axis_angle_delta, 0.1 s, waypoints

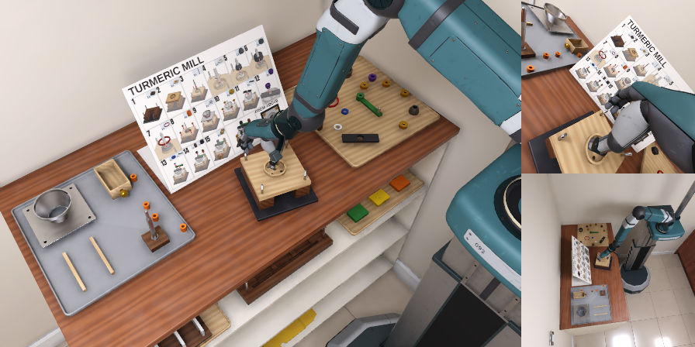R 163 -543 147, -1 -1 -100, 17 -99 0, 63, tips 15 8 124, 21 85 125, 4 87 125. Base. Camera 625 48 1029, -38 -49 -78, -78 63 -1

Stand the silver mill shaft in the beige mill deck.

position: 6.7 -1.0 0.6; rotation: -0.01 0.01 1.00 2.5; gripper: 5.3; thumb: 0.0 1.0 0.0; index: 0.0 -0.8 0.0; middle: 0.0 -0.4 0.0
base: 0.0 0.0 0.0
